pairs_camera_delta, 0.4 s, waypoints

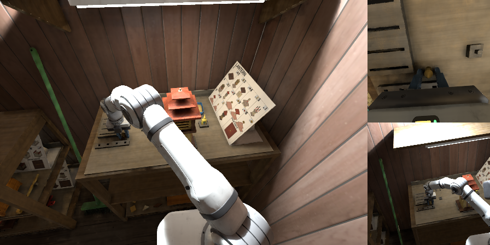R -334 76 892, 0 69 72, 99 -10 9, 32. Head -6 46. Camera 722, 0 -69 -72

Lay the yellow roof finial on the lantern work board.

position x=+0 y=-12 z=-12 | head pan=+0.0 tilt=-0.1
